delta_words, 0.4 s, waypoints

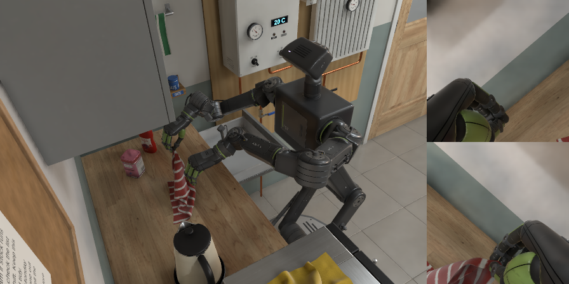R -244 857 1045, -25 95 -19, -77 -31 -55, 0, tips 17 46 121, 20 59 125, 4 56 123, -12 53 122, -28 55 109. L -153 842 854, -39 91 -13, 87 41 28, 0, tips 15 -50 120, 23 -53 126, 4 -50 124, -13 -51 122, -28 -52 109. Base. Camera 2002, -6 62 78, 100 9 0

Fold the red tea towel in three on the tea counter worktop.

R left 4 up 39 near 1 tipnear 2 tipleft 3t501515493i500487495m499498499l500500500 L right 5 up 14 away 4 tipaway 10 ccw 3 tipleft 3 open 1t500514503i498496499m500492501r500492500l499493500 B500500500
